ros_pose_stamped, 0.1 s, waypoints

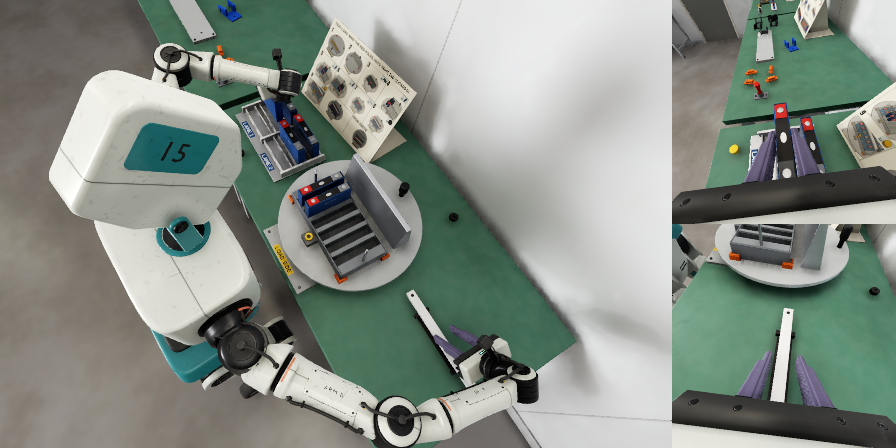R 495 -476 72, 7 57 -82, 99 -11 0, 44. L 525 481 156, 8 70 -71, 99 -11 0, 27. Base. Camera 106 -384 1096, 30 31 -90, 81 -59 6
right_pose: {position: {x: 0.4949, y: -0.4763, z: 0.0723}, orientation: {x: -0.711, y: -0.635, z: -0.227, w: 0.201}}
right_gripper: {position: 0.0436}
left_pose: {position: {x: 0.5249, y: 0.4811, z: 0.1563}, orientation: {x: -0.688, y: -0.618, z: -0.284, w: 0.253}}
left_gripper: {position: 0.0268}
base: {forward: 0.0000, left: 0.0000, turn_left: 0.000}

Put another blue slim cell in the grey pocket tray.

right_pose: {position: {x: 0.4952, y: -0.4766, z: 0.0721}, orientation: {x: -0.711, y: -0.635, z: -0.227, w: 0.200}}
left_pose: {position: {x: 0.5206, y: 0.4492, z: 0.2326}, orientation: {x: -0.719, y: -0.579, z: -0.299, w: 0.242}}
left_gripper: {position: 0.0000}
base: {forward: -0.0004, left: 0.0002, turn_left: 0.000}
